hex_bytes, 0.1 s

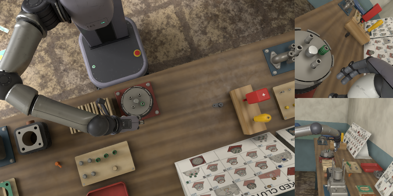R -59 1012 24, 1 100 0, 100 -1 5, 26, tips 12 20 104, 20 59 105, 6 59 105, -8 34 55. Base. Camera 1122, 0 99 11, 100 0 0

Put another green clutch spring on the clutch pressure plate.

70478483C7F38028E5ACA800800800800800800800800800800800800800800800
